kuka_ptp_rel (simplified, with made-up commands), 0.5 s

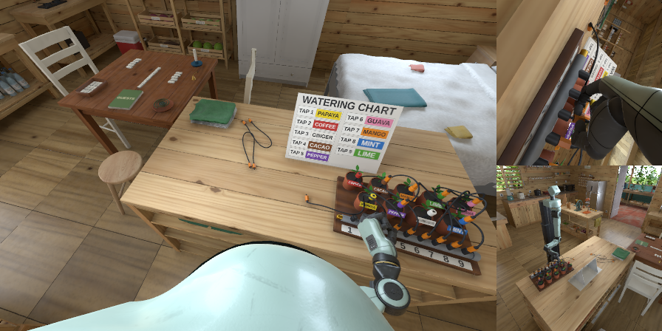R joints 64 -2 108 73 -65 -149, 485 -378 904, 74 -64 -20, 66 75 5, 0, tips 20 43 129, 32 67 132, 8 54 76, -13 52 67. Torso joints 602. Base. Camera 102 20 1575, 59 15 -79, 25 -97 0

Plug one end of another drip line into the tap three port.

PTP_REL {A1 -0.11, A2 -0.05, A3 0.61, A4 -0.01, A5 0.12, A6 0.48}
SET_thumb({thumb_x -1.4, thumb_y -5.8, thumb_z 3.6})
SET_index({index_x -1.2, index_y 5.2, index_z 3.6})
SET_middle({middle_x 0.0, middle_y 0.0, middle_z -1.1})
